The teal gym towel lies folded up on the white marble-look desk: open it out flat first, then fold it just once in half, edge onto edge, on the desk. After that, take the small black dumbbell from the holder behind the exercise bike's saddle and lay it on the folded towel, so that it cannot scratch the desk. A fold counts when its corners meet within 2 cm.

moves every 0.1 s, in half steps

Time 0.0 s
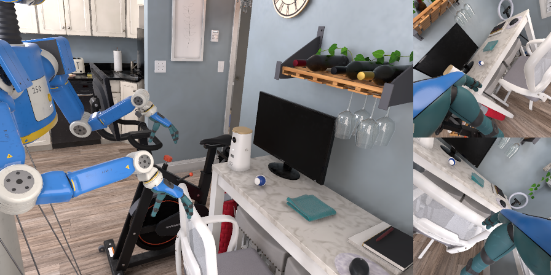C520 R481651468500600500599500511096t515488623i521606624m504606625e395599408 L457631583500600500401500489096t515512623i521394624m504394625e360620592

R497496500 L497498500
B500499494
B501496479
R499498498 B501493462
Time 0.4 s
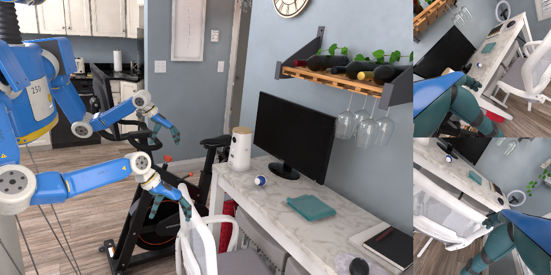C520 R479650462500600500600500507096t515488623i521606624m504606625e392599405 L460631578500600500400500493096t515512623i521394624m504394625e362620590

B502492451
B502491448
L498494491 B502492456
B501495472
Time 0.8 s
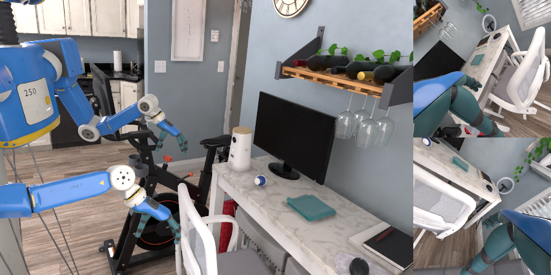C520 R473651436500600500600500493096t515488623i521606624m504606625e379599394 L470631554500600500400500507096t515512623i521394624m504394625e375620581

hold
hold
hold
hold
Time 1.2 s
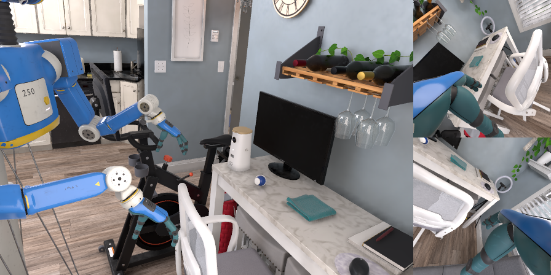C520 R472651436500600500600500493096t515488623i521606624m504606625e377599393 L470631554500600500400500508096t515512623i521394624m504394625e376620580

hold
hold
hold
hold
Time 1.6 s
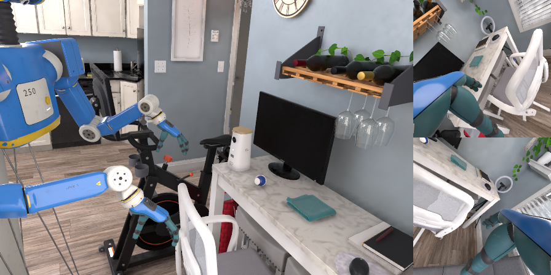C520 R472651436500600500600500493096t515488623i521606624m504606625e377599393 L470631554500600500400500507096t515512623i521394624m504394625e376620580

hold
hold
R496486498499496498500t500504501i500496501m500495500 L495490486500502500500t500496501i500504501m500505500
R494476492500492497500t500512501i500488501m500488500 L490480465499506498500t500489501i500512501m500512500
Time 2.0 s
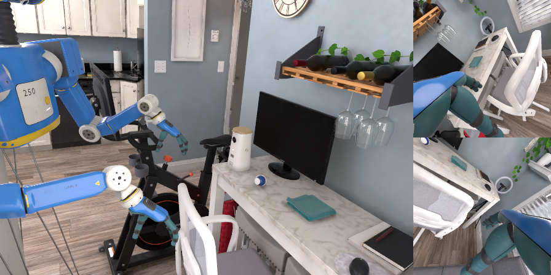C520 R472649436501600500600499494096t515490624i521603625m504603625e377598392 L470630551500600500400500509096t515510624i521397625m504397625e377620579

R493470485500490497500t500510501i500486501m500488500 L485468438499510498500i500514501m500512500
R491468482502488499500t500512500i500489500m500488500 L480460422500514497500t500487500i500511500m500512500
R489458476502484496500t500511500i500489500m500488500 L479454413500514497500t500488500i500511500m500512500
R489452473502482496500t500512500i500489500m500488500 L480454412499514498500t500487500i500511500m500512500
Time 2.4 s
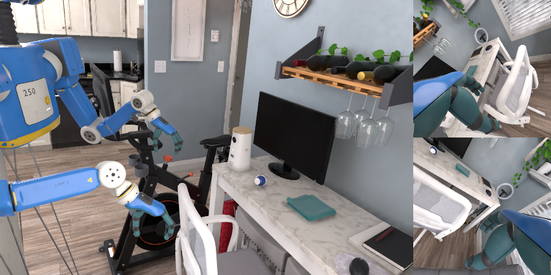C520 R471642431503600501600497504066t515506624i521586626m504587625e374593387 L466622535502600500402502518065t515494624i521414626m504413625e381620574

R489450473502482496500t500512500i500489500m500488500 L480456415499514498500t500487500i500511500m500512500
R491448475501480494500t500503500i500499500m500499500 L480456415498514497500t500489500i500511500m500512500
R491448475501480494500t500512499i500494499m500497499 L481456416498514497500t500490500i500510500m500511500e545482483
R489448476502480496500t500503500i500497500m500496500 L480454415498514497500t500492500i500506500m500505500e549478485
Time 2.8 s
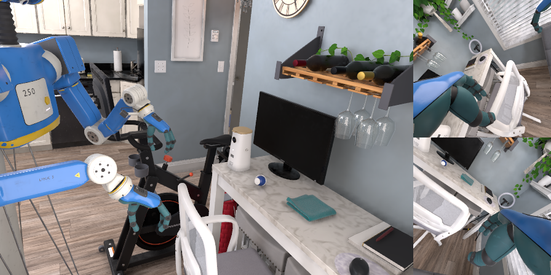C520 R469632426506600502598493518048t515517624i521578625m504580625e370585379 L463613517504600499404504528038t515480624i521427626m504427625e388618568

R489448476502482496500t500503500m500495500 L481456419499514498500t500498500i500504500m500504500e553474484
R489448476499482496500t500507499i500494499 L479456417499514498500t500501500i500501500m500501500e554472479
R489450476499482496500t500499500i500499500m499500500 L479456417499514498500t500497499i500504499m500503499e559466482
R489450476502480496500t500499500i500501500m500499500 L479456417498514497500t500498500i500501500m500501500e560460479
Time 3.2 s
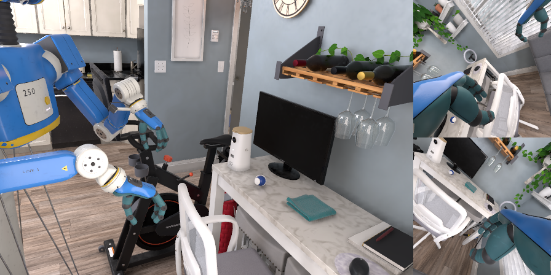C520 R467622420509600503594490531041t515520624i521574625m504577625e367576373 L459604499505600498407506537032t515478624i521431625m504430625e400612564

R491450475502480496500 L481456416498514497500t500496499i500503499m500501499e563454480
R491448475502482496500 L480456415498516497500t500500501i500499500m500499500e566446477
R489456479502484496500 L479456417499516498500e562444472
R491462482500486497500m500501500 L480456422499514498500e558440471
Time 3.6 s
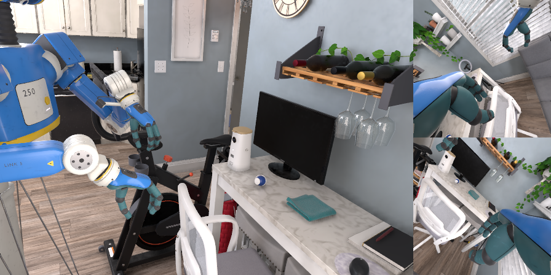C520 R466613415512599506589487543043t515518624i521576625m504576625e363567369 L455596481507600497412507547032t515477625i521431625m504430625e413601559

R492468486500488497500 L483464435498510497500e544452471
R494472489500490497500 L487474454497508500500i500499500e530464480
R495482496 L490484477497506500500t500500499e516480488
hold
